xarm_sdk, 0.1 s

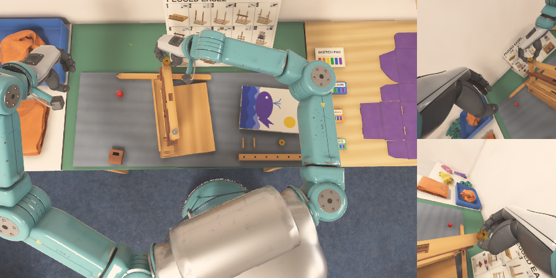R 596 -24 333, 5 20 -98, 86 49 14, 15, tips 14 33 123, 24 65 125, 6 61 124. L 560 223 508, 0 0 -100, -91 42 0, 33, tips 15 -23 125, 24 -70 125, 7 -71 126. Base. Camera 188 13 1154, 16 -7 -98, -38 -93 0
right.set_servo_cartesian([595.9, -24.2, 332.7, 171.7, -8.3, 120.7])
right.set_gripper_position(136)
right.move_thumb(14.3, 32.7, 123.2)
right.move_index(23.8, 65.0, 125.1)
right.move_middle(6.5, 61.1, 124.2)
left.set_servo_cartesian([560.3, 223.2, 508.4, 180.0, 0.1, -115.1])
left.set_gripper_position(289)
left.move_thumb(15.5, -22.9, 124.6)
left.move_index(23.8, -70.1, 125.2)
left.move_middle(6.8, -71.0, 125.7)
base.move(0.0, 0.0, 0.0)

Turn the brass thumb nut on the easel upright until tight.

right.set_servo_cartesian([595.7, -22.0, 333.1, 176.5, -11.6, 93.6])
right.set_gripper_position(1)
right.move_thumb(17.9, 51.8, 116.1)
right.move_index(21.5, 53.3, 121.2)
right.move_middle(5.4, 53.7, 121.0)
left.set_servo_cartesian([560.5, 223.3, 508.1, 180.0, 0.1, -115.1])
left.set_gripper_position(293)
left.move_thumb(15.6, -23.4, 124.7)
left.move_index(23.8, -70.8, 125.1)
left.move_middle(6.8, -70.9, 125.7)
base.move(0.0, -0.1, 0.0)
